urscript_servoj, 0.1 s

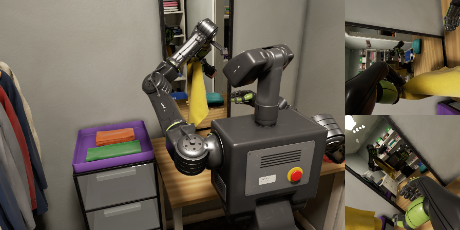R joints 32 44 -22 122 34 -42 108, 550 -142 1124, 44 89 -12, 90 -44 3, 45, tips 15 17 124, 21 77 125, 4 77 125, -12 78 121, -27 80 109. L joints 112 11 -59 77 55 -98 -2, 561 44 1322, 49 43 -75, -71 71 -6, 0, tips 10 -53 119, 20 -50 124, 3 -59 128, -12 -47 122, -28 -49 110. Torso joints 408. Base. Camera -597 386 1580, 90 -17 -40, -21 -98 -6
servoj([0.5606, 0.7689, -0.3877, 2.1255, 0.5870, -0.7328, 1.8935]) # right
rq_move(134) # right
set_thumb([0.015, 0.017, 0.124]) # right
set_index([0.021, 0.077, 0.125]) # right
set_middle([0.004, 0.077, 0.125]) # right
set_ring([-0.012, 0.078, 0.121]) # right
set_little([-0.027, 0.080, 0.109]) # right
servoj([1.9539, 0.1951, -1.0374, 1.3455, 0.9586, -1.7138, -0.0424]) # left
rq_move(255) # left
set_thumb([0.010, -0.053, 0.119]) # left
set_index([0.020, -0.050, 0.124]) # left
set_middle([0.003, -0.059, 0.128]) # left
set_ring([-0.012, -0.047, 0.122]) # left
set_little([-0.028, -0.049, 0.110]) # left
set_torso([0.408])
set_base([0.000, 0.000, 0.0000])

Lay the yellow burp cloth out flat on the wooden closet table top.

servoj([0.6952, 0.8585, -0.4906, 2.0282, 0.8526, -0.6405, 1.7340]) # right
rq_move(135) # right
set_thumb([0.015, 0.016, 0.124]) # right
servoj([1.9437, 0.2333, -1.0225, 1.3756, 1.0184, -1.6641, -0.1063]) # left
set_thumb([0.019, -0.072, 0.108]) # left
set_index([0.020, -0.034, 0.117]) # left
set_middle([0.005, -0.044, 0.120]) # left
set_base([0.000, 0.000, 0.0001])
